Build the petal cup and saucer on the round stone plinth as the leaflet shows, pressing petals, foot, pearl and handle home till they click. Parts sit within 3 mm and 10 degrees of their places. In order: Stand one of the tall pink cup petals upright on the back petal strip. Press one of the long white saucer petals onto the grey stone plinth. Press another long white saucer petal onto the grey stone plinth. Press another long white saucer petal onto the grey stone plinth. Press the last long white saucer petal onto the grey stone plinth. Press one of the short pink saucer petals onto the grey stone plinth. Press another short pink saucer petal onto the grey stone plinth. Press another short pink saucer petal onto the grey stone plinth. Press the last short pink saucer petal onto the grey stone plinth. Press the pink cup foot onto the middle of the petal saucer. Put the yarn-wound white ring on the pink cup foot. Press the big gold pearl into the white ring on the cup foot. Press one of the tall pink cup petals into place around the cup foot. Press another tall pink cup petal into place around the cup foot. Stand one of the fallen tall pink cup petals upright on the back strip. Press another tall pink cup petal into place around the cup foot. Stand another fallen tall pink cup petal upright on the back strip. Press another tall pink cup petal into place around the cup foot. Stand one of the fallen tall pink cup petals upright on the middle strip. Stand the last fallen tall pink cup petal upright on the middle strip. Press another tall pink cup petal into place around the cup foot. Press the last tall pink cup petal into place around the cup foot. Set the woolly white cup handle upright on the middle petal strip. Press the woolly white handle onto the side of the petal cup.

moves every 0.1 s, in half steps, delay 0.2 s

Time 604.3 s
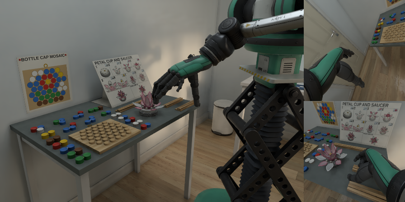C518 R530584567463582456423499564032t515514625i515579626m507543574r491540566l479539559e638505595 L518547399486599499599514508096t515512623i521394624m504394625r487393622l472396602e612481347

hold
hold
hold
hold
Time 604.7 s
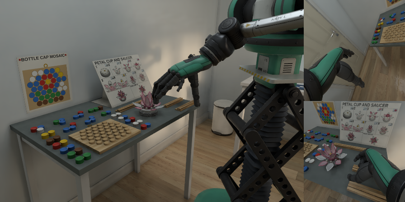C518 R530584567463582456423499564032t515514625i515579626m507543574r491540566l479539559e639506595 L518547399486599499599514508096t515512623i521394624m504394625r487393622l472396602e612481347

hold
hold
hold
hold
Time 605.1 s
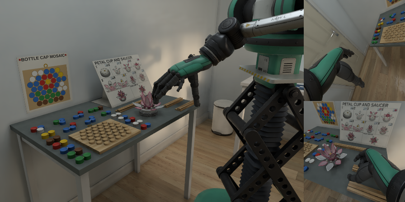C518 R530584567463582456423499564032t515514625i515579626m507543574r491540566l479539559e639506595 L518547399486599499599514508096t515512623i521394624m504394625r487393622l472396602e612481347

hold
